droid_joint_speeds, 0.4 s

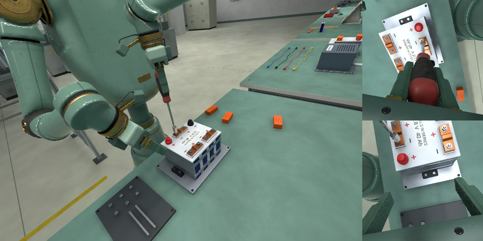R joints 6 20 -9 115 98 -128 -17, 346 -170 200, 1 50 -86, 100 -1 0, 94. L joints 93 5 -103 113 -126 95 139, 297 -36 310, 8 0 -100, -85 53 -7, 29. Torso joints 516. Base. Camera 680 -335 504, -61 55 -57, 73 66 -15

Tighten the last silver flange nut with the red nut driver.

[0.00, 0.00, 0.00, 0.00, 0.00, 0.00, 0.00, 0.14, 0.02, 0.01, -0.03, -0.02, 0.04, -0.06, -0.24, 0.82, 0.000, 0.000, 0.000, 0.000]
